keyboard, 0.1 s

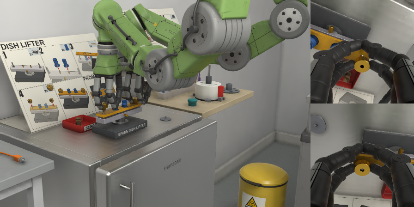R -48 333 1256, 1 100 0, -49 0 -87, 0, tips 18 -4 146, 18 7 146, -18 18 146, -18 -18 146. L -133 320 1146, 0 100 0, -30 0 -95, 0, tips 18 4 145, 18 -6 146, -18 -17 146, -18 17 146. Base. Camera 422, 0 27 96, 100 -1 0

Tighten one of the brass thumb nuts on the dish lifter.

L> f1
